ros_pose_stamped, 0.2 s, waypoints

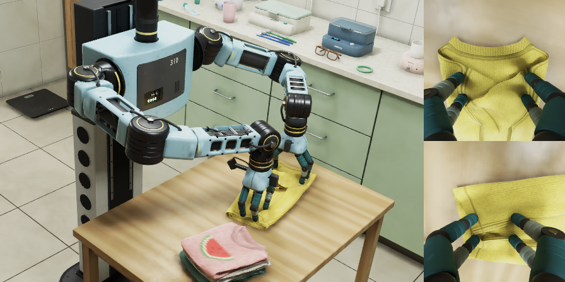R 484 -16 818, 0 0 -100, -17 99 0, 45, tips 19 -30 132, 19 31 131, -19 30 131, -19 -31 131. L 445 206 818, 1 0 -100, 98 18 1, 85, tips 19 50 131, 19 -50 130, -19 -50 131, -19 51 131. Base. Camera 1196 -1152 1766, -53 69 -49, 77 64 7
right_pose: {position: {x: 0.4836, y: -0.0159, z: 0.8184}, orientation: {x: 0.085, y: -0.996, z: -0.002, w: 0.001}}
right_gripper: {position: 0.0453}
right_thumb: {thumb_x: 0.0186, thumb_y: -0.0305, thumb_z: 0.1316}
right_index: {index_x: 0.0186, index_y: 0.0310, index_z: 0.1310}
right_middle: {middle_x: -0.0186, middle_y: 0.0300, middle_z: 0.1311}
right_ring: {ring_x: -0.0186, ring_y: -0.0308, ring_z: 0.1310}
left_pose: {position: {x: 0.4454, y: 0.2062, z: 0.8177}, orientation: {x: 0.642, y: 0.767, z: 0.003, w: 0.003}}
left_gripper: {position: 0.0845}
left_thumb: {thumb_x: 0.0188, thumb_y: 0.0505, thumb_z: 0.1309}
left_index: {index_x: 0.0186, index_y: -0.0502, index_z: 0.1305}
left_middle: {middle_x: -0.0186, middle_y: -0.0501, middle_z: 0.1312}
left_ring: {ring_x: -0.0186, ring_y: 0.0506, ring_z: 0.1310}
base: {forward: 0.0000, left: 0.0000, turn_left: 0.000}

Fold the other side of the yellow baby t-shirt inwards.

right_pose: {position: {x: 0.4897, y: -0.0149, z: 0.8174}, orientation: {x: 0.133, y: -0.991, z: -0.002, w: 0.000}}
right_gripper: {position: 0.0461}
right_thumb: {thumb_x: 0.0186, thumb_y: -0.0307, thumb_z: 0.1314}
right_index: {index_x: 0.0186, index_y: 0.0309, index_z: 0.1310}
right_ring: {ring_x: -0.0186, ring_y: -0.0312, ring_z: 0.1311}
left_pose: {position: {x: 0.4297, y: 0.2021, z: 0.8166}, orientation: {x: 0.606, y: 0.795, z: -0.002, w: 0.000}}
left_gripper: {position: 0.0849}
left_thumb: {thumb_x: 0.0188, thumb_y: 0.0500, thumb_z: 0.1309}
left_index: {index_x: 0.0186, index_y: -0.0508, index_z: 0.1303}
left_middle: {middle_x: -0.0186, middle_y: -0.0508, middle_z: 0.1312}
left_ring: {ring_x: -0.0186, ring_y: 0.0498, ring_z: 0.1311}
base: {forward: -0.0001, left: 0.0001, turn_left: 0.000}
